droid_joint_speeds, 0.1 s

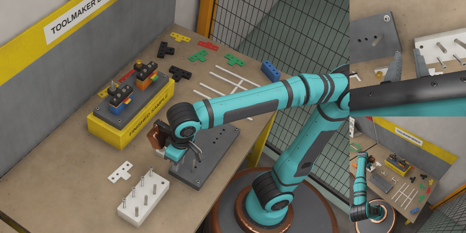R joints -41 -15 111 0 84 49, 393 285 139, 0 0 -100, 14 99 0, 24. Camera 147 1043 1292, 22 -62 -76, -91 -41 7

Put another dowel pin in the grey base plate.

[-0.15, 0.28, -0.25, 0.00, -0.04, 0.15, 0.78]
